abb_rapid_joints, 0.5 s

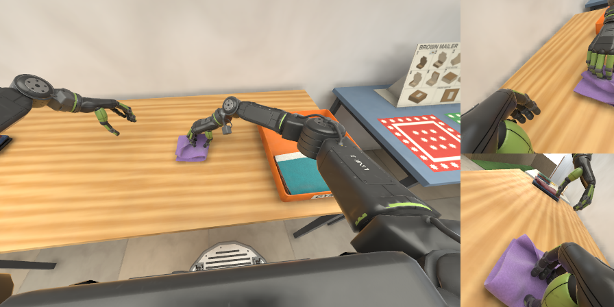R joints 75 10 -88 56 120 -50 -55, 545 87 28, -6 22 -97, 10 97 21, 30, tips 15 25 123, 21 68 125, 4 71 125, -12 68 121, -27 70 109. L joints 88 61 -89 70 119 -58 -27, 572 355 133, -8 -23 -97, -85 52 -5, 62, tips 15 -9 125, 21 -85 126, 4 -85 125, -13 -86 122, -27 -84 110. Torso joints 364. Base. Head -5 52. Camera 98 -4 526, 61 -6 -79, -9 -100 0
T_ROB_R: MoveAbsJ [75.2,10.4,-87.5,56.3,120.2,-49.5,-55.4], vmax, fine, tool0;
T_ROB_R: g_MoveTo 29.5;
T_ROB_R: Set_thumb [15.4,25.1,123.4];
T_ROB_R: Set_index [21.0,67.8,125.5];
T_ROB_R: Set_middle [4.0,71.5,125.2];
T_ROB_R: Set_ring [-12.4,68.4,121.1];
T_ROB_R: Set_little [-27.3,70.1,109.3];
T_ROB_L: MoveAbsJ [88.4,61.1,-88.6,69.8,118.5,-58.2,-26.9], vmax, fine, tool0;
T_ROB_L: g_MoveTo 61.8;
T_ROB_L: Set_thumb [15.1,-8.5,124.6];
T_ROB_L: Set_index [21.0,-85.5,125.6];
T_ROB_L: Set_middle [3.9,-85.2,125.2];
T_ROB_L: Set_ring [-12.8,-85.9,121.6];
T_ROB_L: Set_little [-26.5,-84.4,110.5];
Set_torso [364.5];
Set_base [0.0,0.0,0.0];
Set_head [-5.1,51.9];

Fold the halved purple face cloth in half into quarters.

T_ROB_R: MoveAbsJ [77.2,8.2,-90.8,54.2,120.9,-50.0,-53.9], vmax, fine, tool0;
T_ROB_R: g_MoveTo 52.3;
T_ROB_R: Set_thumb [14.2,5.6,123.9];
T_ROB_R: Set_index [21.0,74.8,125.4];
T_ROB_R: Set_middle [4.0,75.0,125.2];
T_ROB_R: Set_ring [-12.4,75.0,121.1];
T_ROB_R: Set_little [-27.3,77.1,109.3];
T_ROB_L: MoveAbsJ [88.4,61.0,-88.7,69.7,118.5,-58.2,-26.9], vmax, fine, tool0;
T_ROB_L: Set_thumb [15.2,-8.3,124.6];
T_ROB_L: Set_index [21.1,-85.6,125.6];
T_ROB_L: Set_middle [3.9,-84.7,125.2];
T_ROB_L: Set_ring [-12.8,-85.8,121.6];
T_ROB_L: Set_little [-27.4,-88.2,108.8];
